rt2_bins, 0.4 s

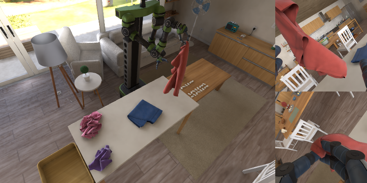R 702 -60 1503, 77 -14 -62, -56 -61 -56, 0, tips 0 -5 145, 12 5 148, -12 3 146. L 462 -14 1085, 83 -54 14, -32 -68 -67, 126, tips 0 75 145, 12 -74 146, -12 -73 147. Base. Camera 1319 -1135 2140, -49 45 -75, 62 78 5

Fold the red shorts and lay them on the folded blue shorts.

0 127 133 128 116 126 91 255 128 128 128 128 128 128 128 128 128 129 121 121 145 118 134 0 128 128 128 128 128 128 128 128 128 128 128 128
